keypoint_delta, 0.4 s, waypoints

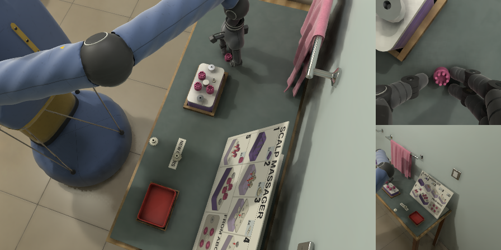R 100 1079 706, 0 100 0, -28 0 96, 33, tips 0 -28 176, 15 28 178, -15 28 178. Camera 1114, -5 93 37, 100 5 0

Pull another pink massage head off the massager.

R493411494511501510490501491t500500500i500501500m500500500
